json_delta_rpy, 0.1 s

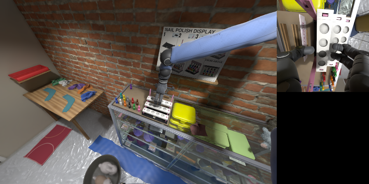R 677 -177 1223, -2 0 -100, -91 42 2, 49, tips 0 -37 160, 15 35 161, -15 35 161. Base. Head 0 40. Camera 143 -7 1769, 76 0 -65, 0 -100 0

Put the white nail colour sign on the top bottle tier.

{"arm": {"position": {"x": 0.1, "y": 0.3, "z": 7.9}}}
